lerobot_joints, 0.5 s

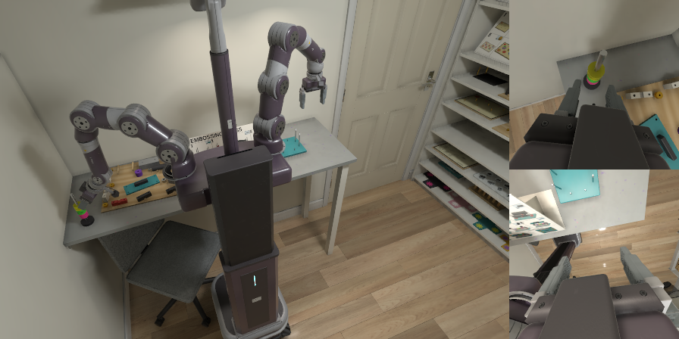R joints 59 11 -1 117 0 53 -59, 230 -470 387, 0 0 -100, 0 -100 0, 94. L joints 67 44 27 106 -4 -37 0, 249 619 139, 29 59 -76, 90 -44 0, 48. Torso joints 958. Base. Camera -912 182 1094, 73 -22 -65, -33 -94 -5
{"right_j1.pos": 58.9, "right_j2.pos": 11.3, "right_j3.pos": -1.2, "right_j4.pos": 117.4, "right_j5.pos": -0.1, "right_j6.pos": 52.5, "right_j7.pos": -58.9, "right_grip.pos": 100, "left_j1.pos": 67.3, "left_j2.pos": 43.6, "left_j3.pos": 26.9, "left_j4.pos": 105.6, "left_j5.pos": -3.6, "left_j6.pos": -36.8, "left_j7.pos": 0.4, "left_grip.pos": 51, "t1.pos": 958.1, "forward.pos": 0.0, "left.pos": 0.0, "turn_left.pos": 0.0}

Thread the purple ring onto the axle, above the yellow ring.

{"right_j1.pos": 59.0, "right_j2.pos": 11.3, "right_j3.pos": -1.2, "right_j4.pos": 117.4, "right_j5.pos": 0.0, "right_j6.pos": 52.6, "right_j7.pos": -59.0, "right_grip.pos": 100, "left_j1.pos": 67.4, "left_j2.pos": 42.5, "left_j3.pos": 27.3, "left_j4.pos": 106.8, "left_j5.pos": -3.6, "left_j6.pos": -37.3, "left_j7.pos": 0.4, "left_grip.pos": 51, "t1.pos": 958.1, "forward.pos": -0.1, "left.pos": -0.1, "turn_left.pos": 0.0}
